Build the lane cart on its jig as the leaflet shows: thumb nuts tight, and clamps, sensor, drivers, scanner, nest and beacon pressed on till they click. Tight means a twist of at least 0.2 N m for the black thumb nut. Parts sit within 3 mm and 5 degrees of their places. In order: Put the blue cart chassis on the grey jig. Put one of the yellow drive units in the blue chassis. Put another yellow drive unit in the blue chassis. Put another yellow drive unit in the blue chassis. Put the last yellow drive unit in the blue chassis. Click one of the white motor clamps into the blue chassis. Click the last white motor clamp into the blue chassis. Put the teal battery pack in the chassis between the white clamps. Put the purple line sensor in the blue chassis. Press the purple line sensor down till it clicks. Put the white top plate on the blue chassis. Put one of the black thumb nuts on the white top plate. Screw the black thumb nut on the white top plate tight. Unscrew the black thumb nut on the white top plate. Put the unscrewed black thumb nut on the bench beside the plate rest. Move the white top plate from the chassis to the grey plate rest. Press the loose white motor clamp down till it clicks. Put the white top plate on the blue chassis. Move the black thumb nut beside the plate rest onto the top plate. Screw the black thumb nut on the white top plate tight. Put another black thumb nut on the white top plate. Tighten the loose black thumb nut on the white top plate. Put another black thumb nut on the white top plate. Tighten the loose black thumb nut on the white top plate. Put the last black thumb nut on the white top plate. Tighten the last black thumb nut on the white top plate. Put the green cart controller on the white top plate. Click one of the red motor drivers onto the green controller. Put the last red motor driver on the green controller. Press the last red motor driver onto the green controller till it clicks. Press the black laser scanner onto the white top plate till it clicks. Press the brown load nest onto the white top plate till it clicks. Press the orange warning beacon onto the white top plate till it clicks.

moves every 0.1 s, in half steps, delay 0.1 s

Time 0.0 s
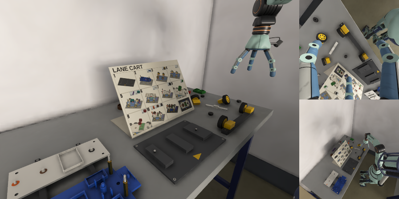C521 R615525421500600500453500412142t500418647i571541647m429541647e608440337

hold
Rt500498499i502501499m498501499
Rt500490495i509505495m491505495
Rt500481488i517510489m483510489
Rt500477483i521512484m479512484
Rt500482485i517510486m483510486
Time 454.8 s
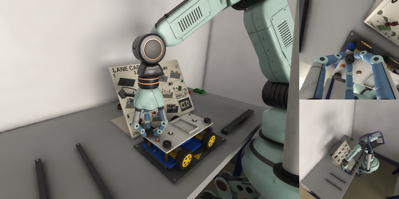C521 R500561356500600500571500570028t500479646i520512646m481512647e573458379

R502500500500380500500t500498500
R502500500498380500500
R502500500498380500500i501501500
R502500500500382500500
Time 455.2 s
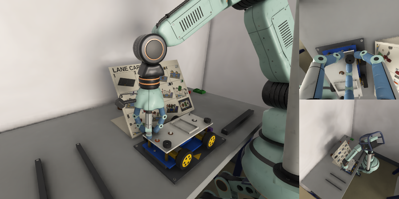C521 R501561356500600500480500598030t500477646i520511646m480512647e573458379

R502500502500384500500
R502500502500384498500
R500500502500384498500
R500500500500382500500
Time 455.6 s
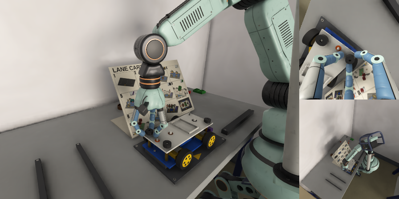C521 R501561356500600500417500556031t500477646i521512646m480512647e573458380

R500500502500382500500
R500500502500382500500
R500500502500382500500
R500500502500382498500
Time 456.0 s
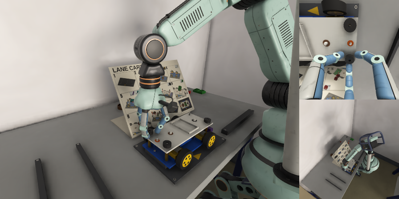C521 R501561357500600500404500471031t500477646i521512646m480512647e574458380

R498500502500384498500
R498500500500382500500
R498500500500384500500
R498500500500382500500
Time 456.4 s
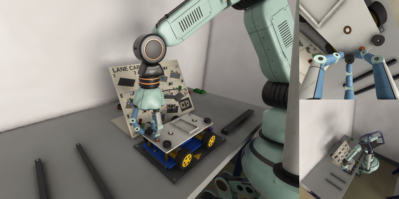C521 R500561357500600500462500407031t500477646i521512646m480512647e573458380

R498500500500380500500
R498500500500380500500
R498500500500380500500
R500500500500382500500
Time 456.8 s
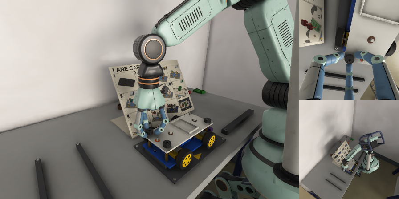C521 R500561357500600500549500413031t500477646i521512646m480512647e573458380

R500500498500382500500
R500500498500384500500
R500500498500390500500
R500500498500432500500
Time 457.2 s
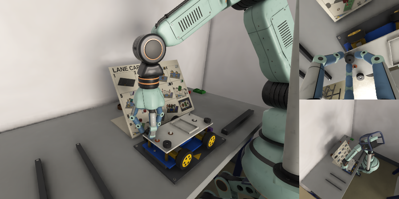C521 R500561357500600500599500483031t500477646i521512646m480512647e573458379

hold
R500500500500496500500
hold
hold
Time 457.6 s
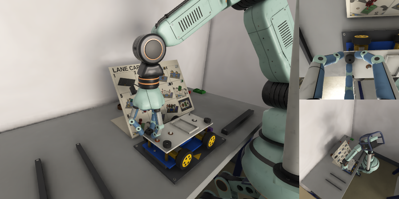C521 R500561356500600500599500514031t500477646i521512646m480512647e573458379

R500498500500504500500t500505500i496498500m504497500
R500498500500508500500
R500500500500510500500t500505500i496498500m505497500
R500500500500510500500t500505500i496498500m505498500
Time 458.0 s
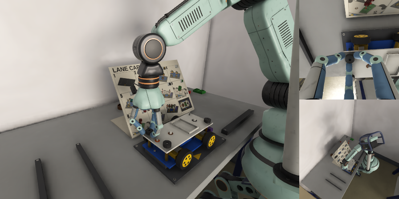C521 R500561356500600500599500510024t500481646i518511646m483510647e573458379

R500500500500514500500t500505500i501500500m502499500
R500500502500524500500t500502499i497498499m504498498
R500500502500560500500t500506496i490495495m510494494
R500502502500596500500t500510494i484492492m515490491
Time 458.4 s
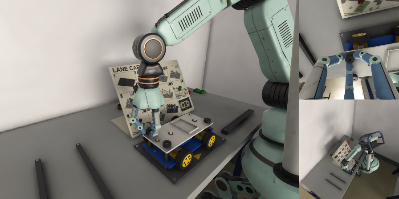C521 R500561356500600500600500493021t500483647i518510647m484510647e573458379

R500500502500614500500t500509496i487494494m512491493
R502500502500618500500i486493493m513491492
R502500502502616500500t500511495i485493492m515490491
R502500502502618500500i484493492m516490491
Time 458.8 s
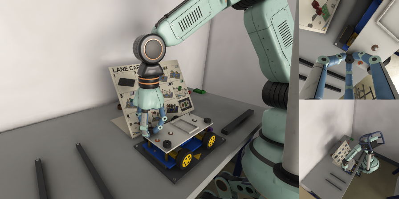C521 R500561357500600500561500421019t500483646i516509646m485508646e573458380

R502500500500618500500i485493492
R502500500500614500500
R504500501500618500500
R504500501500618500500
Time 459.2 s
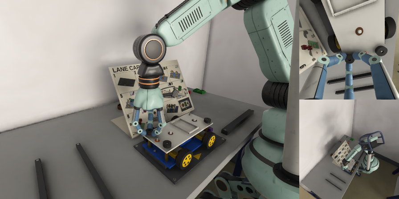C521 R500561357500600501477501403019t500484646i516509646m485508646e573458380

R504500499500618500500
R502500498500616500500
R502500498500616500500
R503500496500616502500
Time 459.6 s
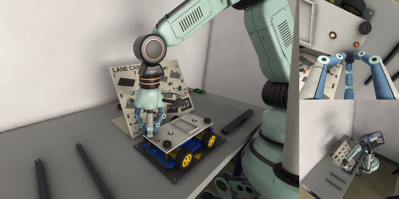C521 R501561357500600501410500456019t500484646i516510646m485508646e573458380

R503500496500618502500
R501500496500616500500
R501500496500618500500
R501500496500616500500
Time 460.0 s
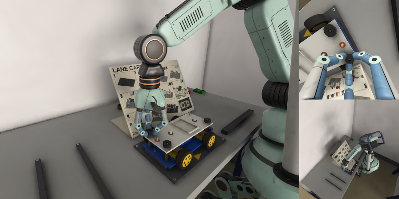C521 R501562357500600501410500543019t500484646i516510646m485509646e573458379

R499500496500618502500
R499500496500616502500
R498500498500616502500
R496500497500616500500
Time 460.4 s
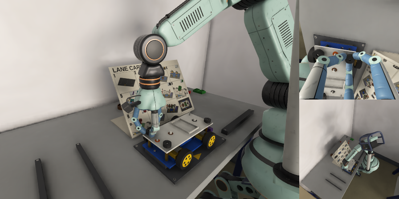C521 R501562356500600501476499597019t500484646i516510646m485509646e573458379

R496500497500618500500
R498500500500618502500
R498500500500616502500
R498500500500608500500
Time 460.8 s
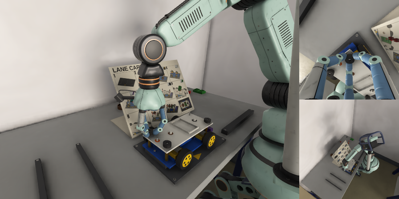C521 R500562356500600500568500573019t500484646i516510646m485509646e573458379

R498500500500570500500
hold
hold
hold
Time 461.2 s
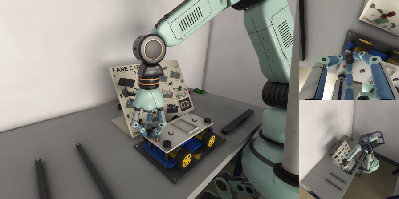C521 R500562356500600500587500549019t500484646i516510646m485509646e573458379

R498500500500496500500t500506498i492496497m508494496
R498500500500492500500t500499500i499500500m501500500
R500500500500488500500t500498500i502501500m498501500
R500500498500476500500t500496500i504501500m497502500
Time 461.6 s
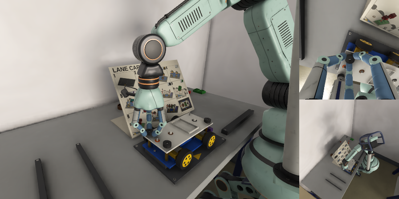C521 R500561356500600500585500552021t500483646i517511646m484510647e573458379

R500500498500440500500t500496500i503501500m497502500
R500500498500402500500
R502500500500384500500t500497500m498501500
R502500500500380500500
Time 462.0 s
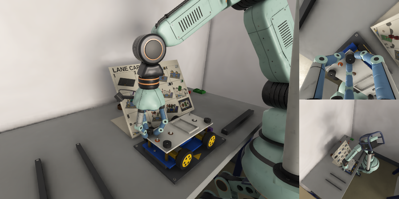C521 R500561356500600500547500588028t500479646i520512646m481511647e573458379

R502500500500380500500t500498500
R502500500500384500500
R502500500500384500500m499500500
R502500500500384498500
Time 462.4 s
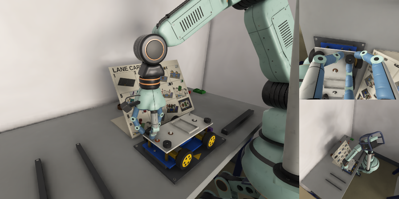C521 R501561356500600500460499592031t500477646i520512646m480512647e573458379

R502500502500380498500
R502500502500380500500
R502500502498382500500
R500500502500384498500
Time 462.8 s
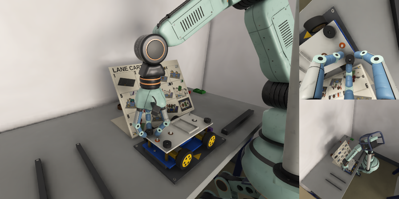C521 R501561356500600500403499525031t500477646i520512646m479512647e574457379

R498500502500382498500
R498500502500380500500
R500500502500382500500
R500500502500382500500
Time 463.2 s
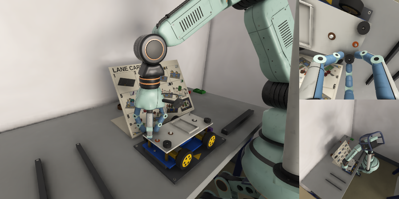C521 R501561357500600500419500441031t500477646i520512646m479512647e573458380

R498500500500380500500
R498500500500380500500
R498500500500384498500
R498500500500384498500
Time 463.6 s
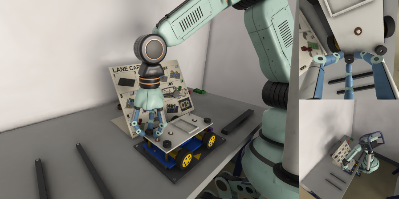C521 R500561357500600500496500400031t500477646i520512646m479512647e573458380

R498500500500380500500
R498500500500392500500
R500500500500432500500
R500500500500474500500
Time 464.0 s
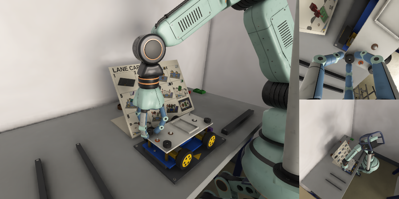C521 R500561357500600500570500429031t500477646i520512646m479512647e573458379

R500500500
hold
Rt500504500i496497500m505497499
R500500500500504500500
R500502500500508500500t500504500m505498500
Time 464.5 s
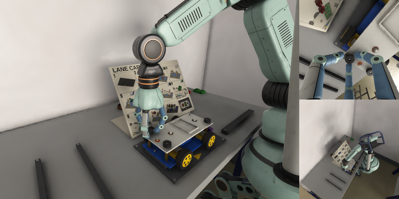C521 R500561357500600500574500432030t500477646i520512646m480511647e573458379

R500502500500510500500t500504500i500501500m504498500
R500500500500510500500t500504500i500501500m499501500
R500500500500514500500t500499500i499500499m501500499
R502500500500522500500t500510495i484490492m515491492
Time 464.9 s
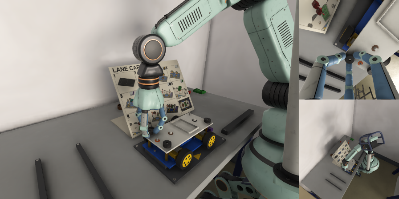C521 R500562357500600500568500427023t500482647i518511647m483510647e573458379

R502500500500556500500t500521488i472483481m528484481
R502500500500592500500i473485482
R502500502500608500500t500522488i472486481m527484481
R502498500500612500500t500524486i469485478m529481478
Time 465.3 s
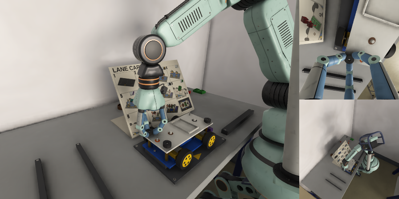C521 R500562357500600500534500406018t500483645i516507645m486509645e573458380

R504498501500610500500t500526483i466483474m532479473
R504498501500614500500t500527482i464483472m533478471
R504498499502614500500
R502498498502612500500
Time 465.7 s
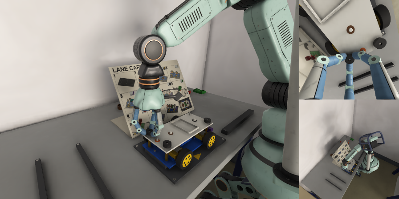C521 R500562357500600500452500412017t500484645i516508645m486509645e573458380

R502498498500610500500
R503498496500612500500
R503498496500610500500
R503498496500608502500
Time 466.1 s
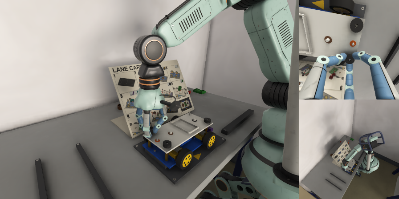C521 R501562357500600501401500488017t500485645i515508645m486509645e573458379

R503498496500582502500
R501498496500556500500
R501498496500542500500
R501498496500540500500
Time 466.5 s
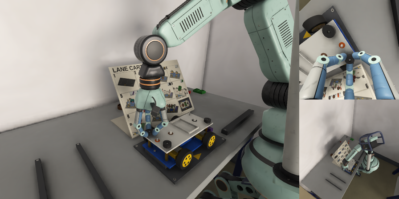C521 R501562357500600501408500540017t500485645i516508645m486510645e573458379

R501498496500542500500
R501498496500542500500
R501498496498540500500t500526484i464484472m532476471
R499498496498540500500
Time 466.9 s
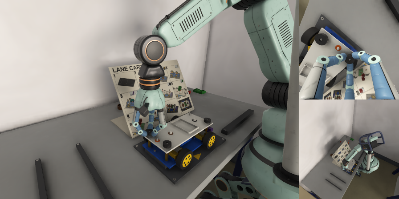C521 R501562357500600501425499566017t500485645i517507645m487511645e573458379

R499498496500542500500
R499498496500542500500
R499498496500540500500i462486472m531474471
R498498498500540502500
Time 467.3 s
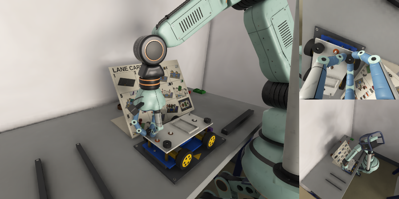C521 R501562356500600500449500586017t500485645i517506645m488512645e573458379

R498498498500530502500i461487472m530472471
R498498498500520500500
R498498498500516500500
R498498498500514500500i460488471m529471471
